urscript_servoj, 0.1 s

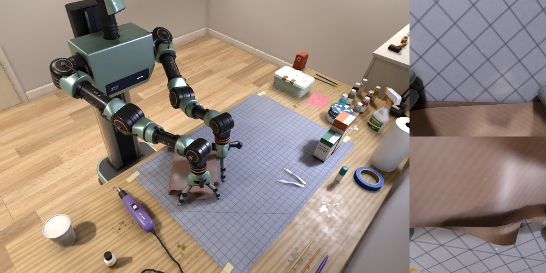R joints 66 -15 30 -13 -90 -48, 711 -99 17, 15 -9 -98, 49 87 -1, 126, tips 0 -75 145, 12 74 146, -12 74 146. L joints 55 -17 53 -13 -103 145, 666 84 24, 10 2 -99, 70 -71 6, 124, tips 0 71 145, 12 -70 147, -12 -70 147. Torso joints 551. Camera 1114 -515 916, -49 52 -70, 70 71 4
servoj([1.1590, -0.2657, 0.5231, -0.2293, -1.5647, -0.8384]) # right
rq_move(0) # right
set_thumb([0.000, -0.075, 0.145]) # right
set_index([0.012, 0.074, 0.146]) # right
set_middle([-0.012, 0.074, 0.146]) # right
servoj([0.9544, -0.3013, 0.9308, -0.2227, -1.7998, 2.5323]) # left
rq_move(4) # left
set_thumb([0.000, 0.071, 0.145]) # left
set_index([0.012, -0.070, 0.147]) # left
set_middle([-0.012, -0.070, 0.147]) # left
set_torso([0.551])

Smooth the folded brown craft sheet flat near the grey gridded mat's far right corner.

servoj([1.1667, -0.2674, 0.4979, -0.2377, -1.5587, -0.8347]) # right
set_thumb([0.000, -0.076, 0.145]) # right
set_index([0.012, 0.070, 0.148]) # right
servoj([0.9258, -0.3210, 0.9747, -0.2444, -1.8175, 2.5322]) # left
rq_move(5) # left
